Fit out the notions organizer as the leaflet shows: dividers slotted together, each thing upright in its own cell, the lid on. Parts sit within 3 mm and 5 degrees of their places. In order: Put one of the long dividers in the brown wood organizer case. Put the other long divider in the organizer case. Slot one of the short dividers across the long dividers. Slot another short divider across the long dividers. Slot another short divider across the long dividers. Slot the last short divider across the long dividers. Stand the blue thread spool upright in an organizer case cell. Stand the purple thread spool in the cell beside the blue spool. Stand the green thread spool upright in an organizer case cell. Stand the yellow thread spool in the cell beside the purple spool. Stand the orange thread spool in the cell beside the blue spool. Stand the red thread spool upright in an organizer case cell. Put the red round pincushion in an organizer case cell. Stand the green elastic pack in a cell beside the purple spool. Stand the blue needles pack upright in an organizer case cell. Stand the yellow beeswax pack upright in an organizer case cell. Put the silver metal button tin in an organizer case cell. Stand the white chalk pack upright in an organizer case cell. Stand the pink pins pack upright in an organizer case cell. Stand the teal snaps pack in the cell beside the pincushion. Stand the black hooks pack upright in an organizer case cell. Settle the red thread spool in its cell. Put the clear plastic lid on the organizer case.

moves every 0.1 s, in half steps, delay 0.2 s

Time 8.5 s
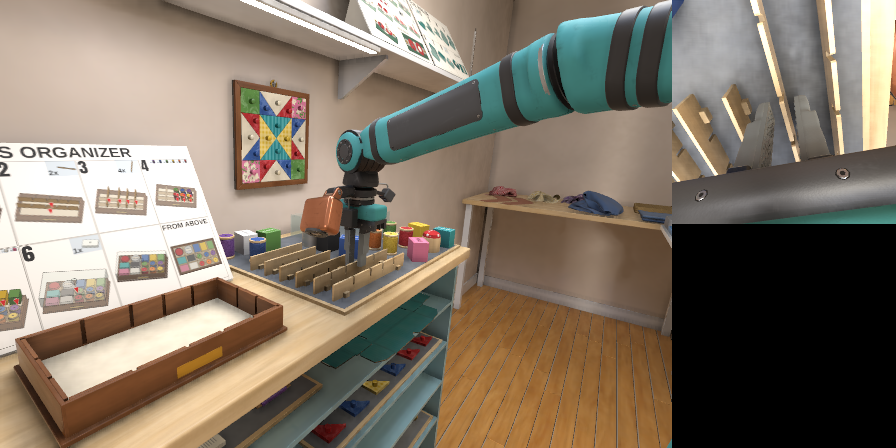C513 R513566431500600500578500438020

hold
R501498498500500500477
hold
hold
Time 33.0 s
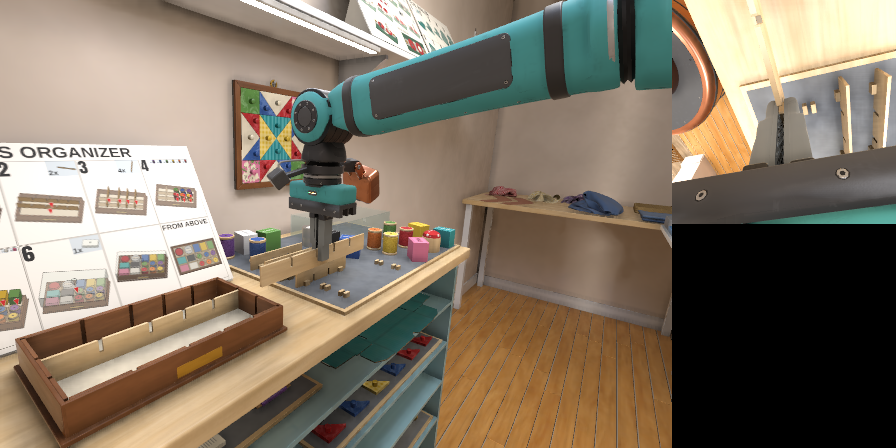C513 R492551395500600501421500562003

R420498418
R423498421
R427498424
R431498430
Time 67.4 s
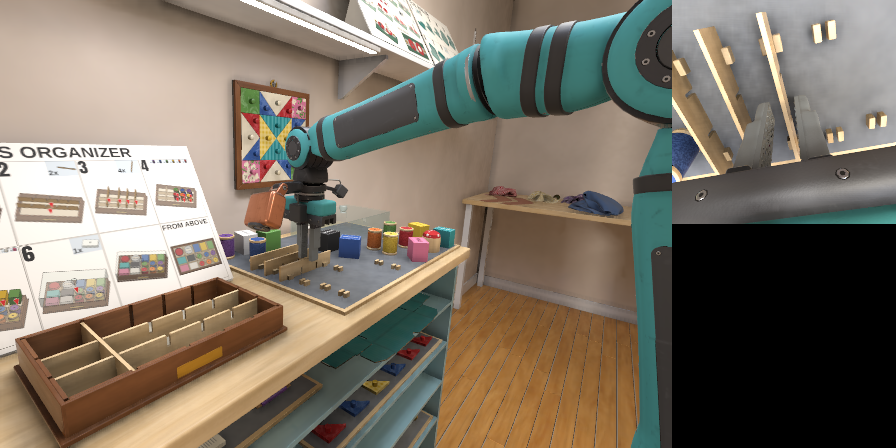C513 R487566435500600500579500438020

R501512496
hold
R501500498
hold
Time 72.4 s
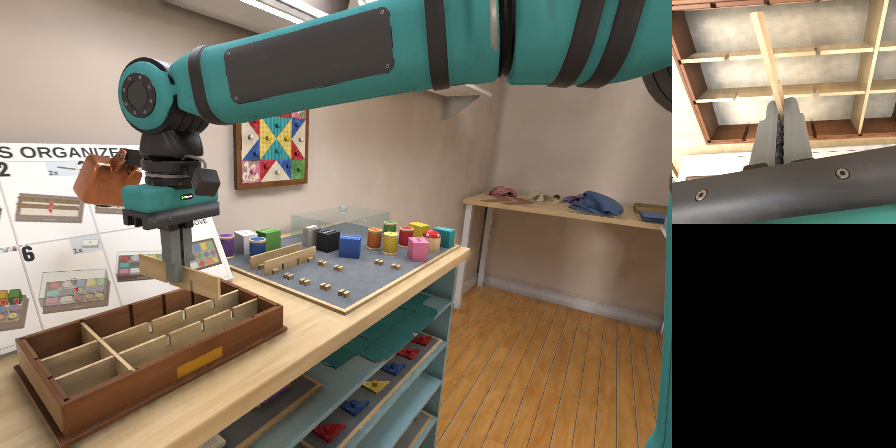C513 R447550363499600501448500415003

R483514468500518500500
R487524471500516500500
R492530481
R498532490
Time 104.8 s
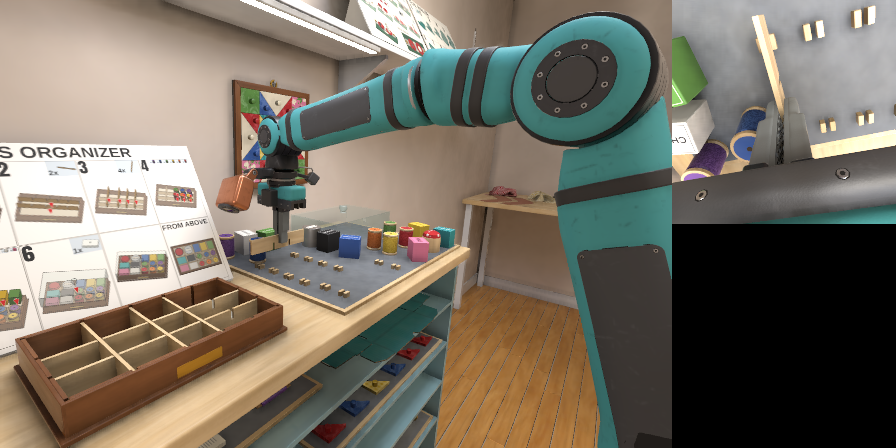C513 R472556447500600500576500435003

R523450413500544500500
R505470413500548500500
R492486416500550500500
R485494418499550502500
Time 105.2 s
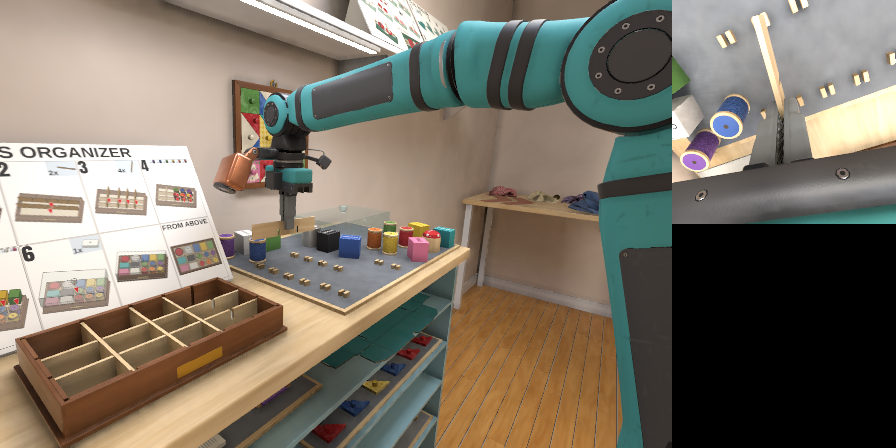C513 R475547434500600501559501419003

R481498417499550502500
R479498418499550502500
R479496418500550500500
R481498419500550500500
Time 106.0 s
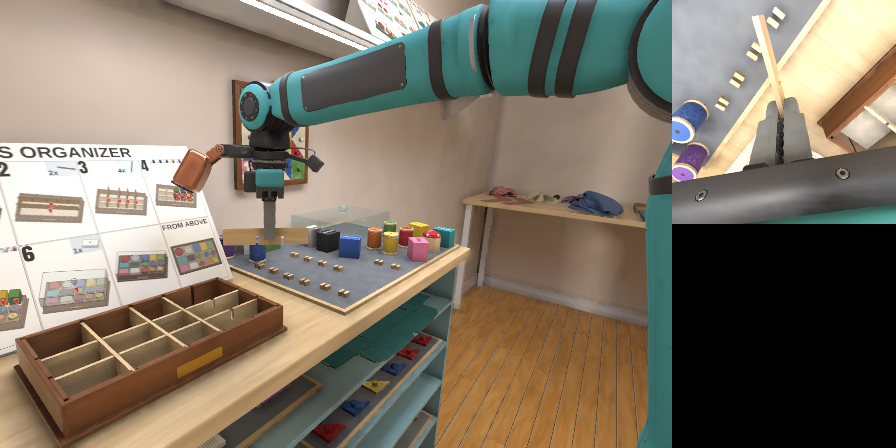C513 R469547411500600501513501401003

R480498421499548502500
R482498425499546502500
R483498429500544500500
R484498432500542500500
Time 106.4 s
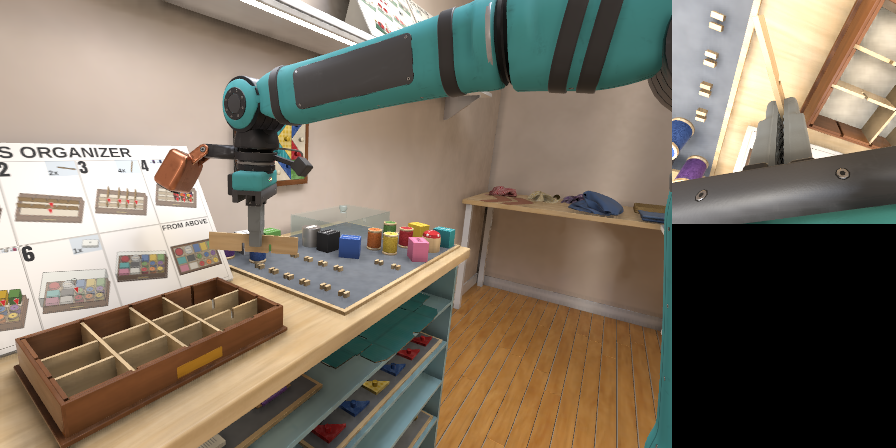C513 R466547399499600501485500401003

R483498436500540500500
R484498440499538502500
R486498444499536502500
R488500446499532502500
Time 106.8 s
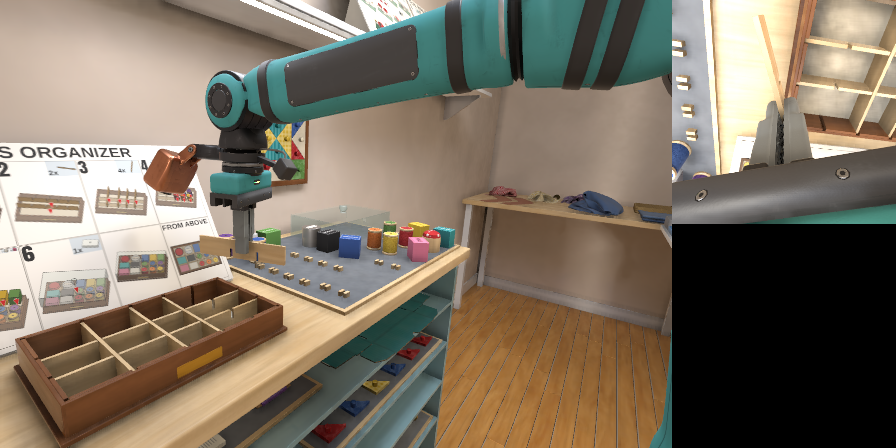C513 R463547390499600501467501406003

R490500450500530500500
R490500453500528500500
R489500457500528500500
R491506461499526502500
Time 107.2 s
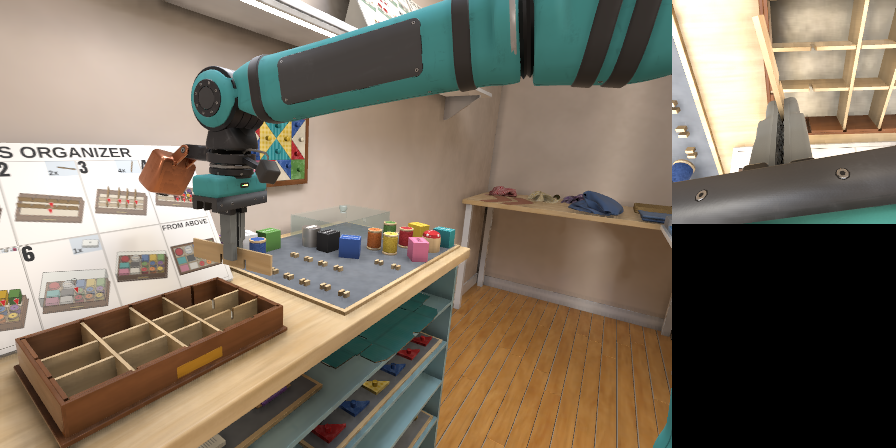C513 R461548382499600501450500414003

R491512464499522502500
R493524471500518503500
R497530479502512501500
R499534486500508500500
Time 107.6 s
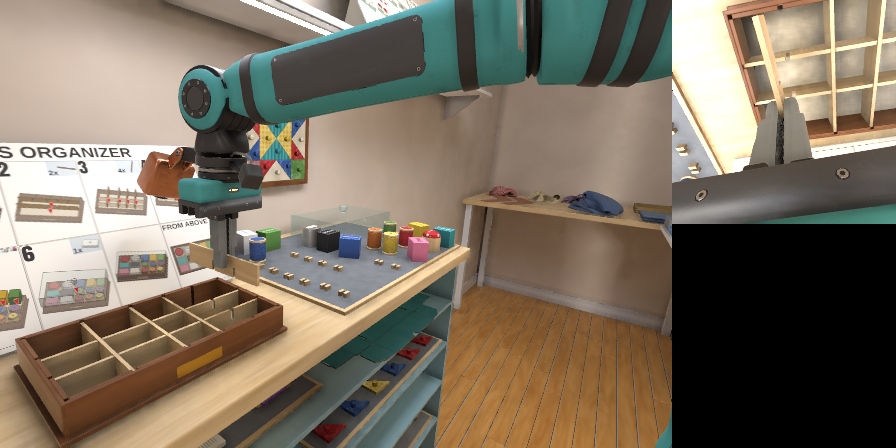C513 R459549377499600501441500419003

R501534493
R500528497500502500500
R501524498
R501518498
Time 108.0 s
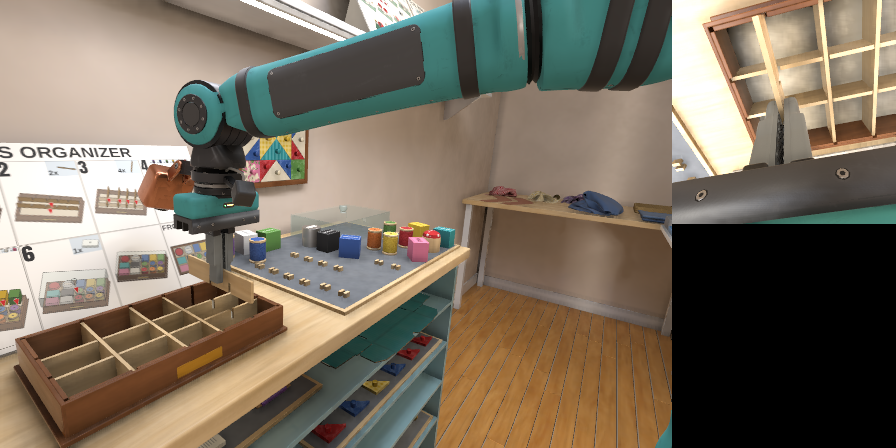C513 R459555376499600501438500422003

R501514498
hold
hold
hold
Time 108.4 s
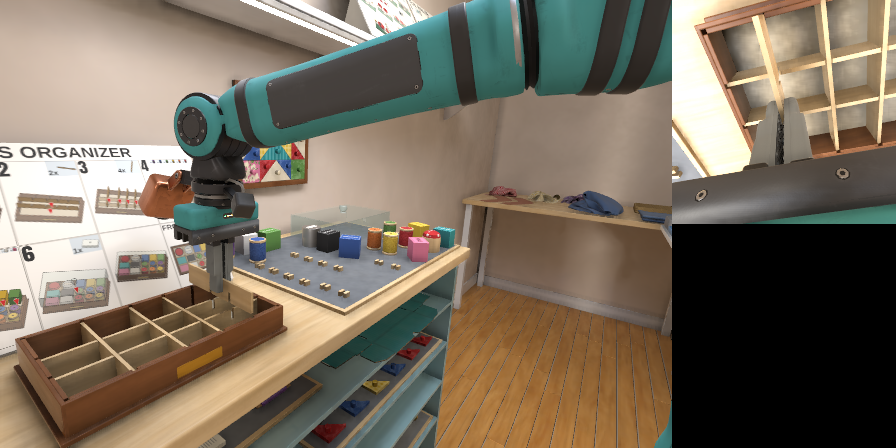C513 R459558376499600501438500422003

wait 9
R501500498
hold
R503502500
hold
hold
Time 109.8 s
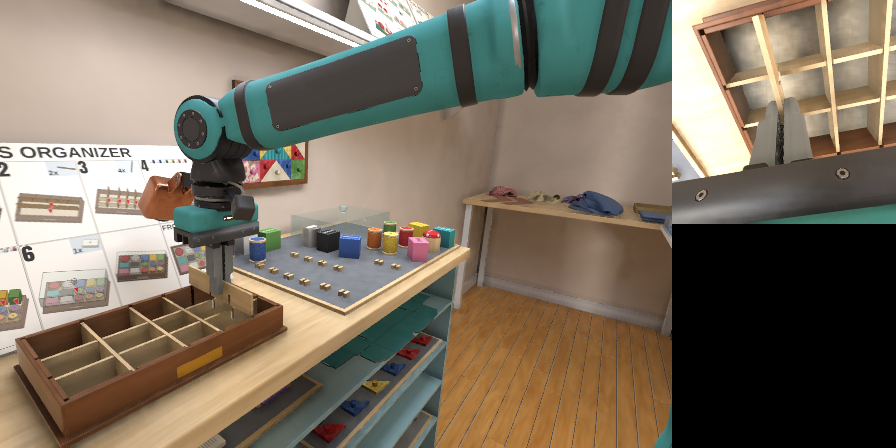C513 R459558376499600501438500421003

R503500500
R501500498
hold
R501500498
R503500497
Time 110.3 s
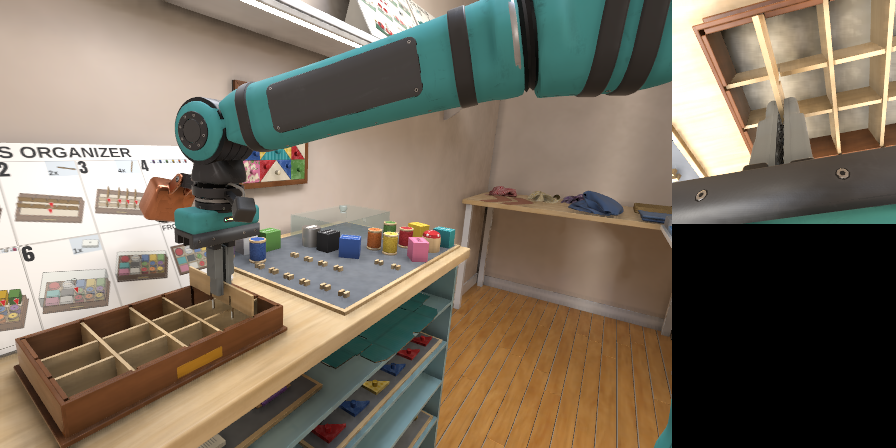C513 R459559376499600501438500422003

R504502498
hold
hold
R503500500
R501500498
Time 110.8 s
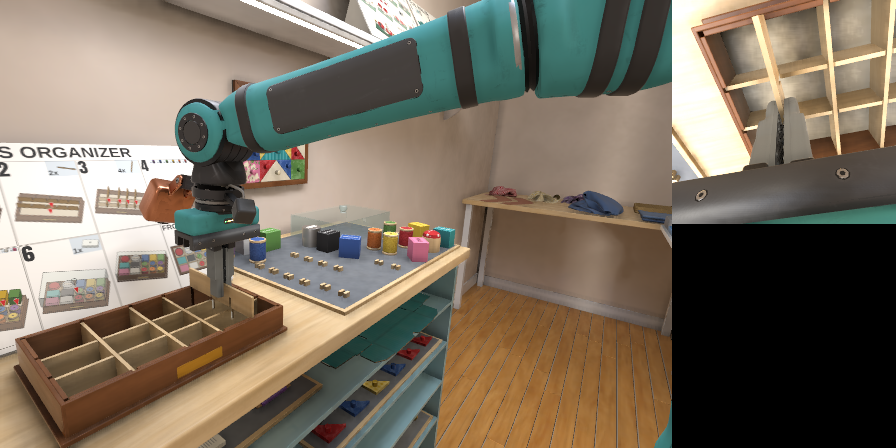C513 R459559376499600501438500422003

hold
R501500498
R501500498
R501502498
hold
R501502498
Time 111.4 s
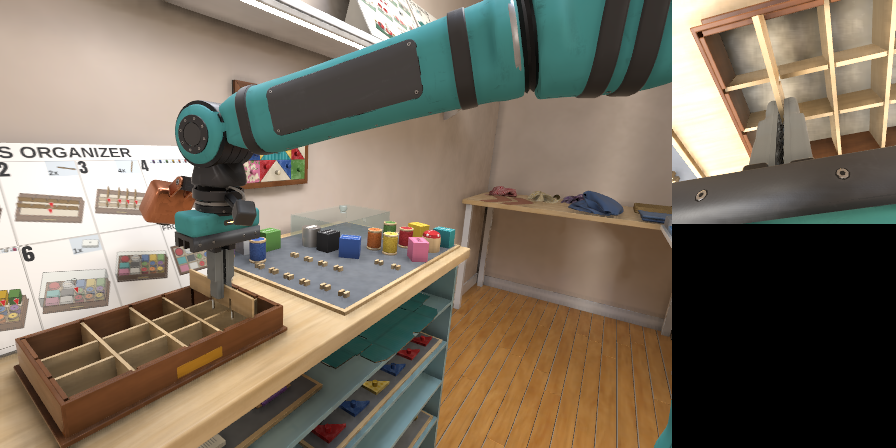C513 R459560376499600501438500421003

hold
hold
hold
hold
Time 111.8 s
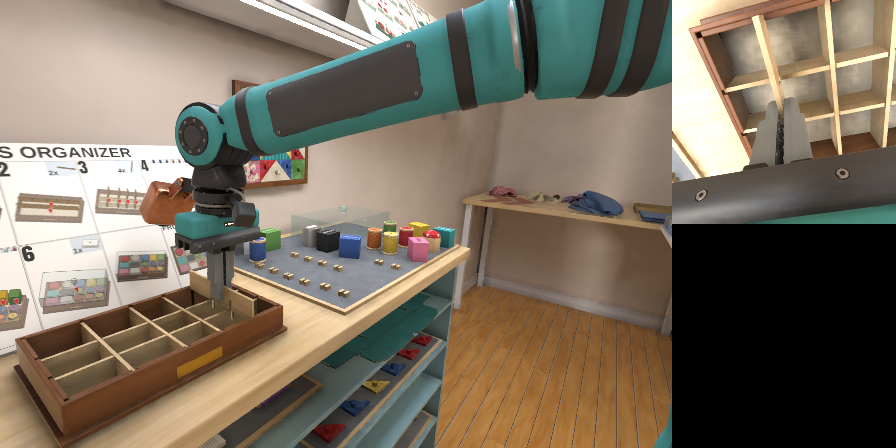C513 R459560376499600501438500422003

R503500500
R503502500
R502506501
R502508501498500499500
R501508498
R501510498
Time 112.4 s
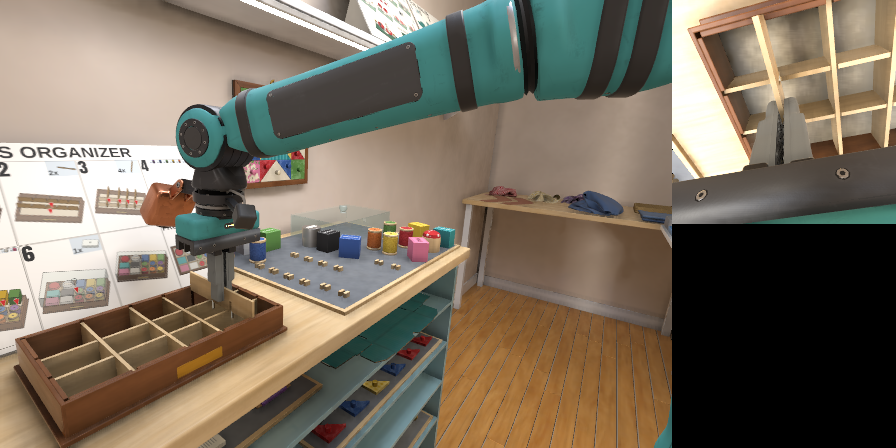C513 R459561376499600501438500421003

R501510498
R501510498
R501508498
R501506498
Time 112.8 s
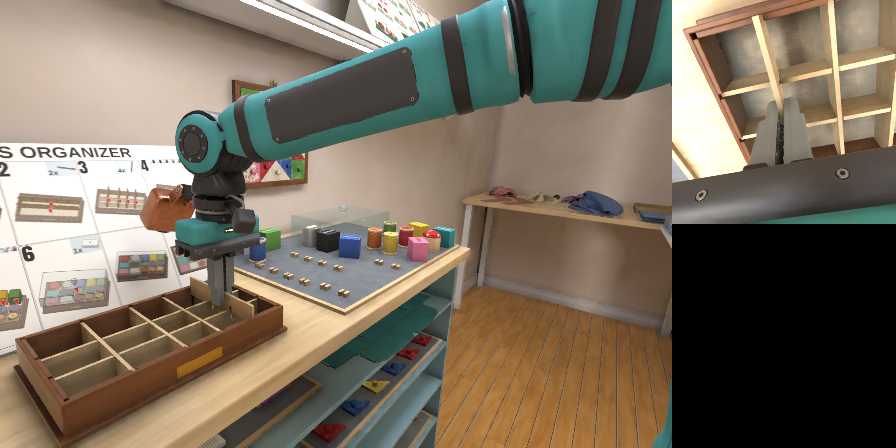C513 R459563376499600500438500422003

R501504498
R501504498
R501504498
R503506500
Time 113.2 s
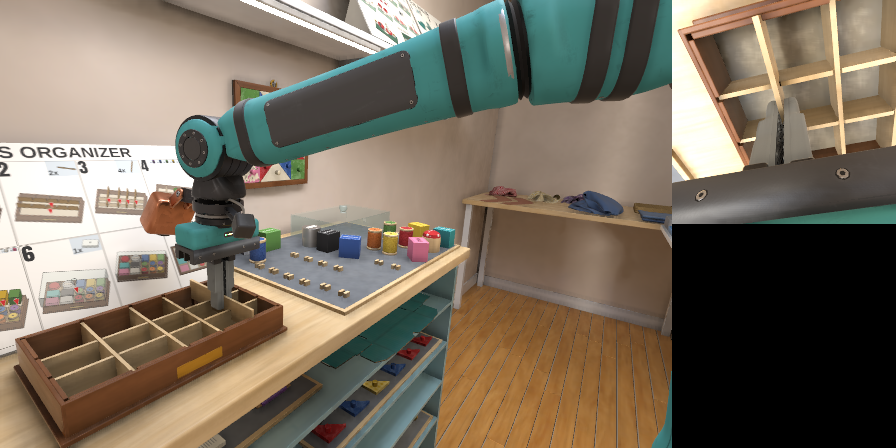C513 R459564376499600500438500421003

R503508500
R501510498
R501510498
R501508498
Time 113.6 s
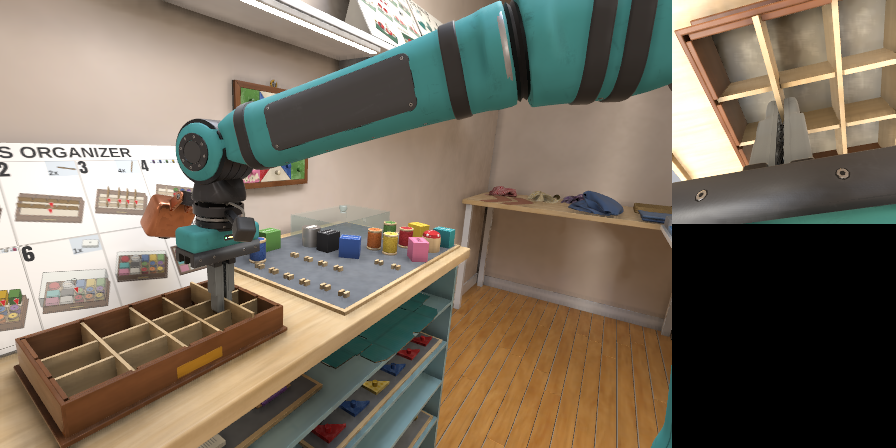C513 R459566376499600500438500422003

R501506498
R503504500
R501504498
R501504498
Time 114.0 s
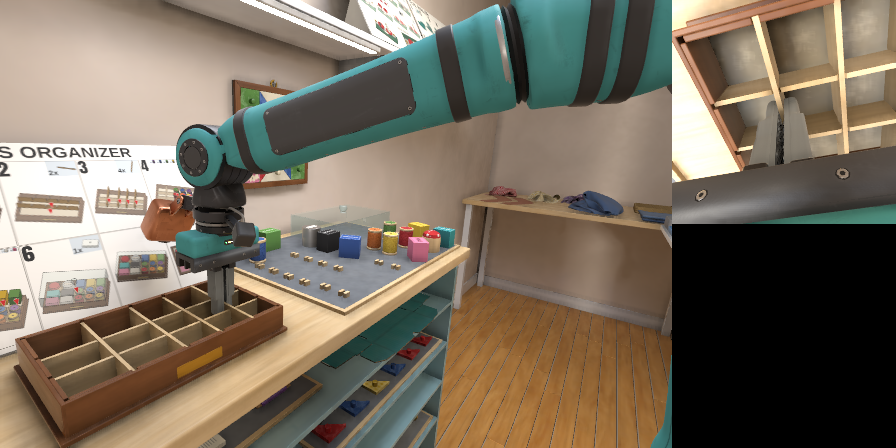C513 R459567376499600500438500422003

hold
R501502498
hold
R501502498
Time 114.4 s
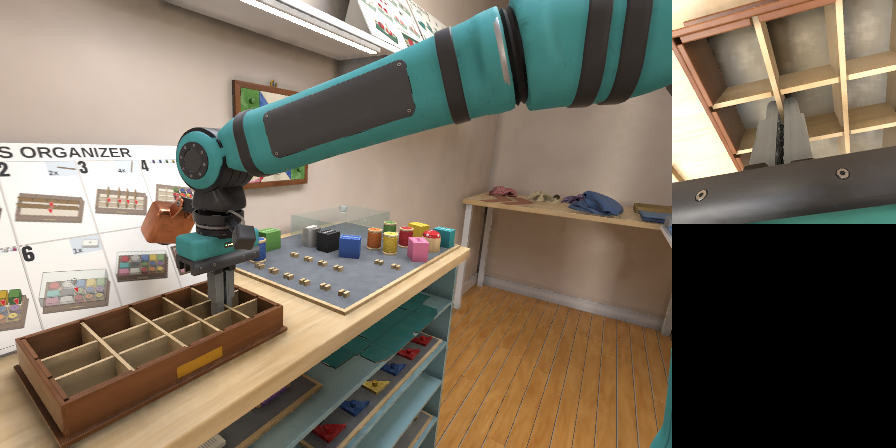C513 R459568376500600500438500422003

R501502498500500500500
hold
hold
R501500498500500500515
R501498498
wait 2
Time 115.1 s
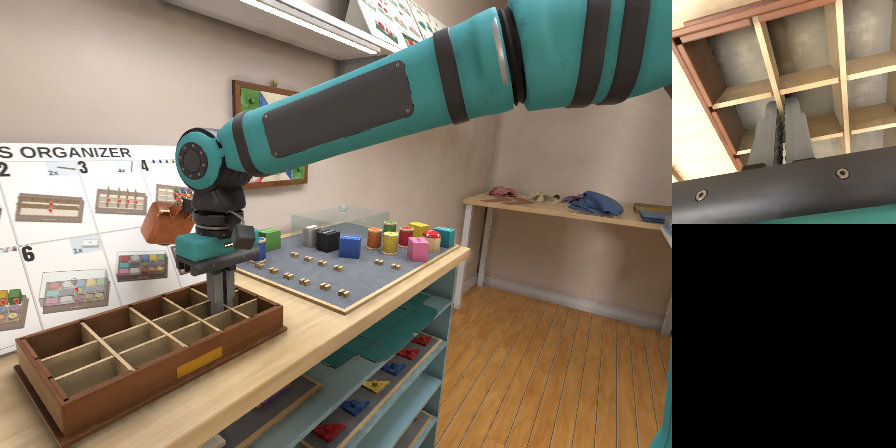C513 R459568376500600500438500422018

hold
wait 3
R503484500
R503470500
R502446501
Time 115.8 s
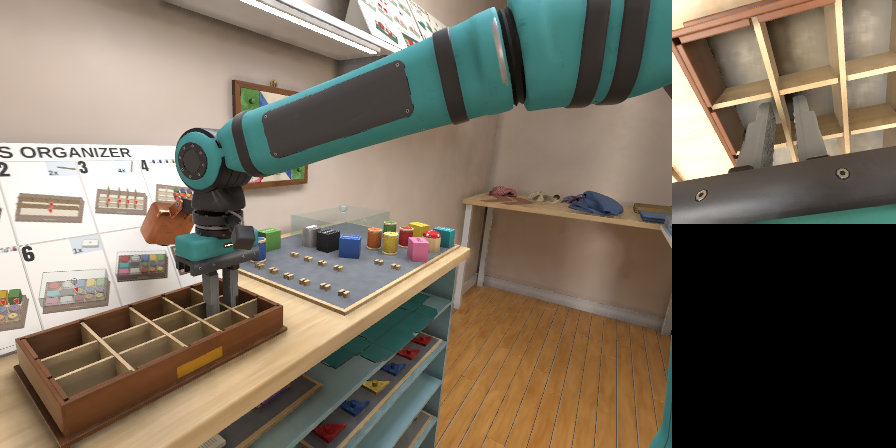C513 R459568376500600500438500422018

R502428504500502500503
R508418519500512500500
R516418537500526500506
R524438556500538500500
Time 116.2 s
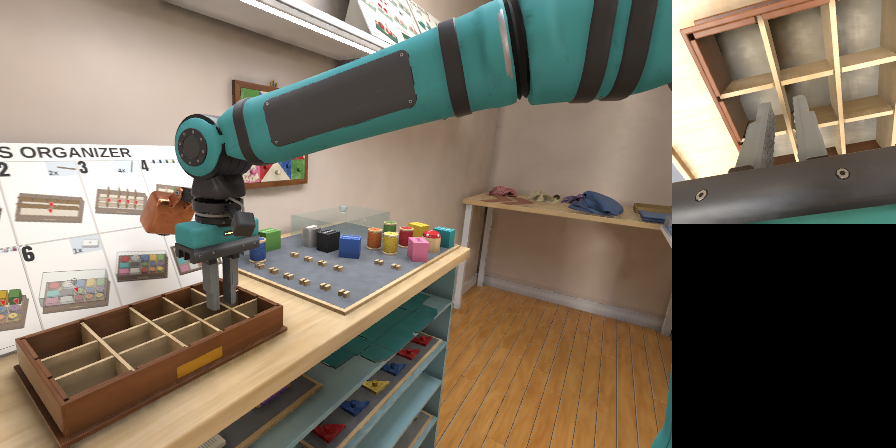C513 R459559376500600500437500422021

R529458568500546500503
R530478574500548500500
R531486575500550500504
R531492575501552498500
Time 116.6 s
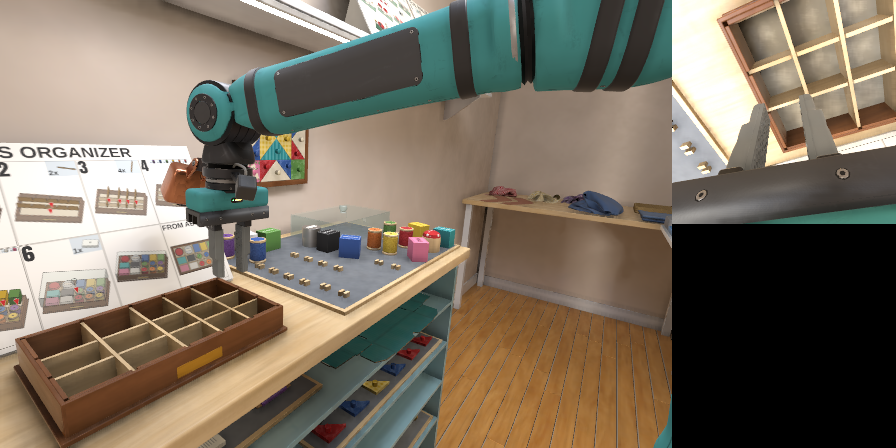C513 R462552384500600500424499435028

R533492576501552498504
R533494576501552498500
R533494576502550501504
R533494576502552501500
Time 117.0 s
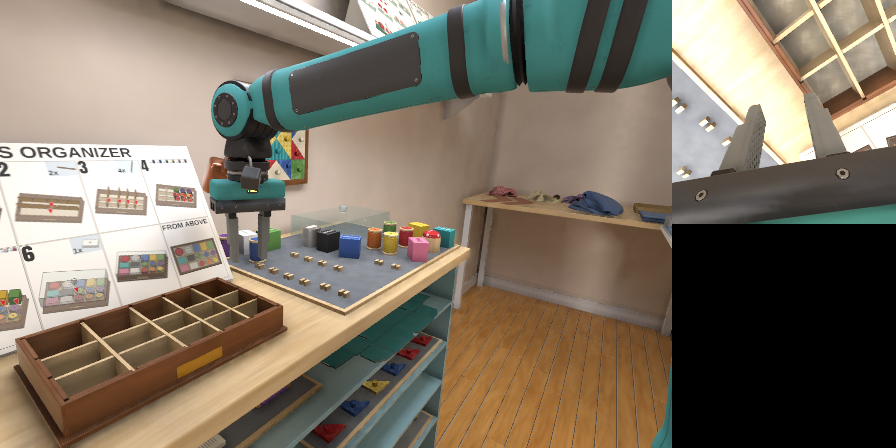C513 R467551395500600500410500457036

R530494577503550500503
R527494580501552498500
R521494582501550498503
R503492591500550500500
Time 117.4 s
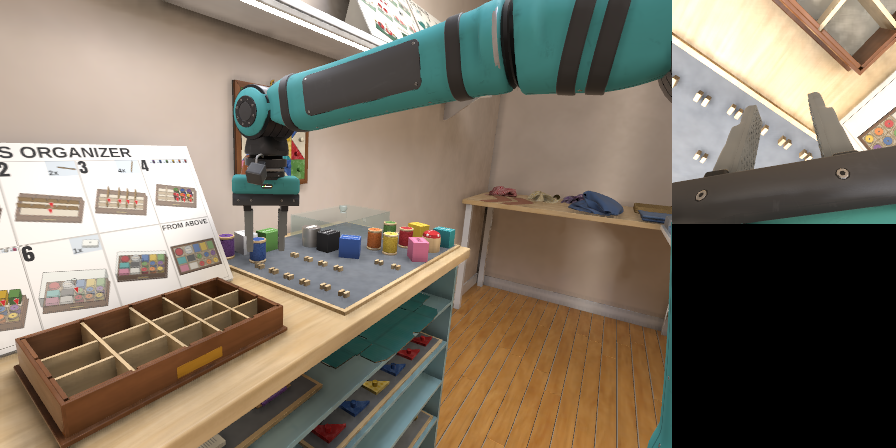C513 R472550407499600500402499482043

R485492599500548500500
R463496607500546500500
R448498613501542498504
R438498615501540498500
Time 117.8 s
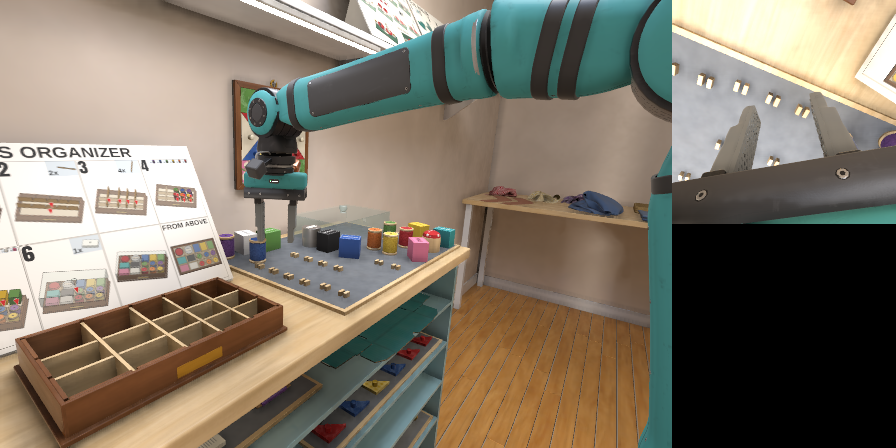C513 R472549421499600500400500509046

R434498614501538498500
R439504602502534501500
R447510586502528501500
R466522557502520501500
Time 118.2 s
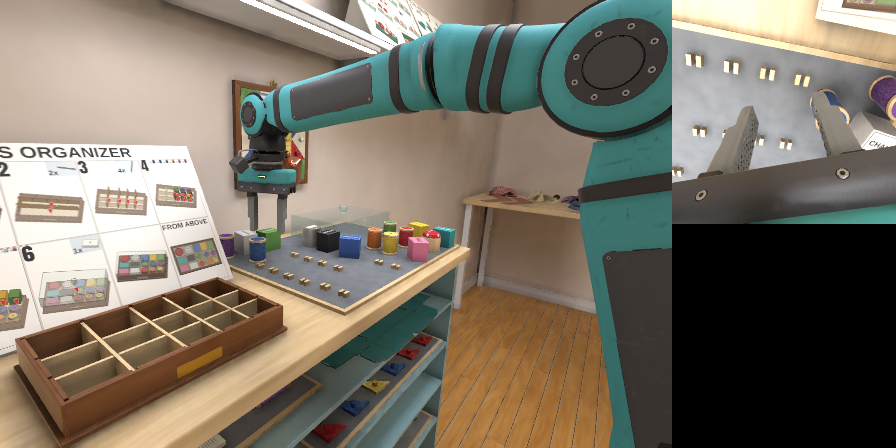C513 R463549438500600500404500529050

R480528533502512501505
R491524514
hold
R500504500500500500497
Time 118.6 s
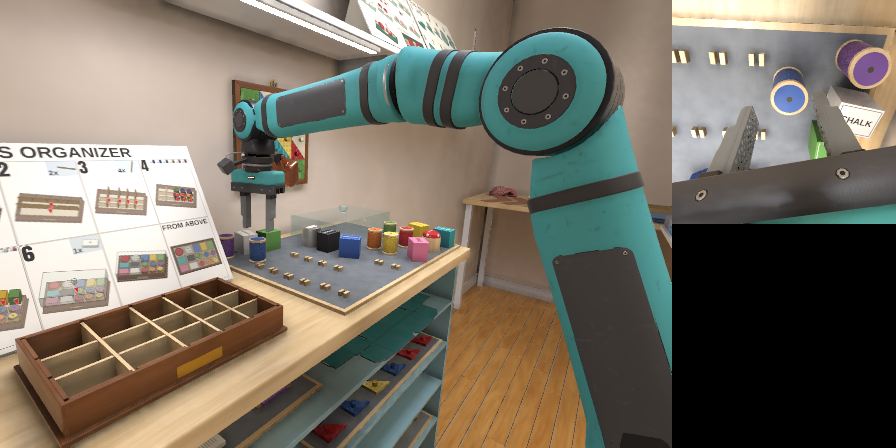C513 R458553447500600500408500539055

hold
hold
hold
hold
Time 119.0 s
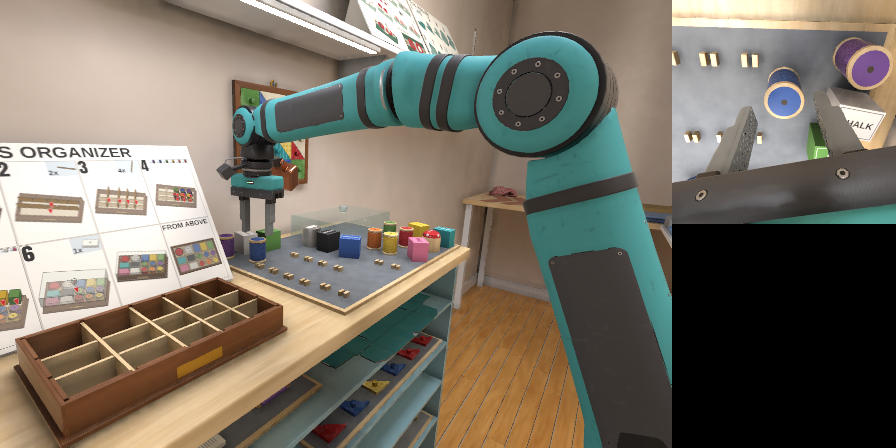C513 R457554448500600500408500540052

hold
R503504497
R503512497
R503524497
R501532498
R500532497
R500528497
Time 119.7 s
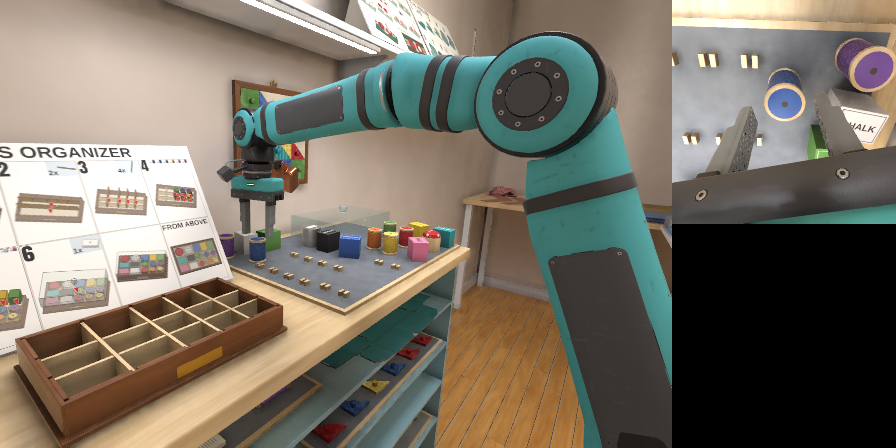C513 R458557448500600500408500540052

R500518497
hold
hold
hold
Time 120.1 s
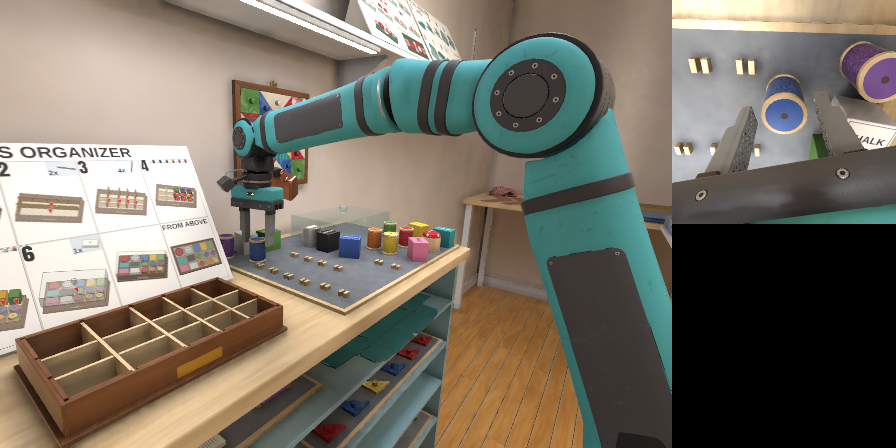C513 R457561448500600500408500540052

hold
R501496498501500498481
hold
hold
hold
